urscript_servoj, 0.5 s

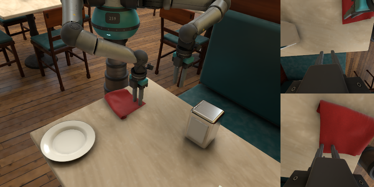R joints 75 -7 -111 88 -106 72 -37, 273 137 770, 0 0 -100, -67 -74 0, 25. L joints 102 90 -117 132 80 -79 -2, 260 313 883, 0 -1 -100, -69 -72 0, 25. Torso joints 233. Camera 1052 160 1429, -79 -1 -62, -5 100 5
servoj([1.3047, -0.1258, -1.9295, 1.5410, -1.8415, 1.2485, -0.6498]) # right
rq_move(176) # right
servoj([1.7795, 1.5779, -2.0388, 2.2960, 1.3994, -1.3710, -0.0334]) # left
rq_move(175) # left
set_torso([0.233])

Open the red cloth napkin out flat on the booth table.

servoj([1.3069, -0.1067, -1.9399, 1.5844, -1.8577, 1.2473, -0.6220]) # right
rq_move(216) # right
